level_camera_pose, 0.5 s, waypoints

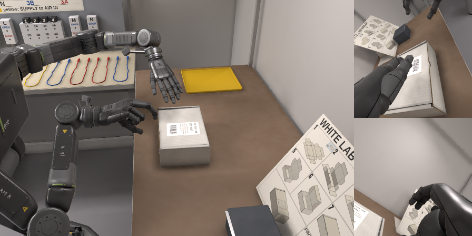R -100 532 773, 76 65 6, 64 -76 5, 57, tips 15 10 125, 24 83 126, 6 82 126, -10 40 66, -22 39 59. L -72 587 1028, 5 99 -9, -41 11 90, 30, tips 55 -104 75, 27 -143 97, 4 -153 102, -18 -145 97, -40 -124 85. Base. Camera 720, -1 56 83, 100 1 0
R475633443576565506564424505057t500500500i500500500m500500500r500500500l500500500 L482647507505599491459511590030t500500500i500500500m500500500r500500500l500500500 B500500500

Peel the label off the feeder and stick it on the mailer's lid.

R474632442577564506564423505060t500499500i500501500m500501500r500501499 L470640515505599491459510590030i500500499r500500501l500499499
